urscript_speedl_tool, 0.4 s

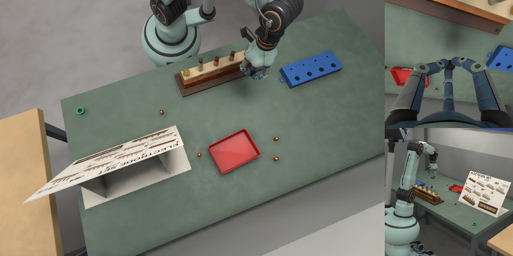R 202 602 401, 1 100 1, 100 -1 8, 9, tips 0 -9 146, 14 6 146, -12 6 146. Base. Camera 760, -2 95 30, 100 2 0

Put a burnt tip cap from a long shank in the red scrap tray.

speedl(in_tool([-0.228, -0.040, 0.048, 0.00, 0.00, -0.37]), a=5)
rq_move(255)
set_thumb([0.000, 0.000, 0.000])
set_index([0.000, 0.001, 0.002])
set_middle([0.000, 0.000, 0.000])
set_base([0.000, 0.000, 0.000])
